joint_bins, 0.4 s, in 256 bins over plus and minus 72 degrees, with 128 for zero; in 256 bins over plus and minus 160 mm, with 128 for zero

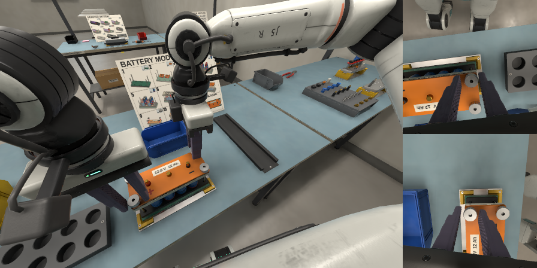R joints 117 26 -101 109 -67 84 -13, 384 -70 124, 0 0 -100, -100 -3 0, 33. L joints 120 32 -96 129 -64 82 107, 288 87 122, 0 0 -100, -23 97 0, 33. Torso joints 305. Base. Camera 148 -23 426, 68 -20 -71, -28 -96 0

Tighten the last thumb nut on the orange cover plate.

123 129 133 128 125 132 83 23 134 127 121 128 131 123 171 25 129 128 128 128
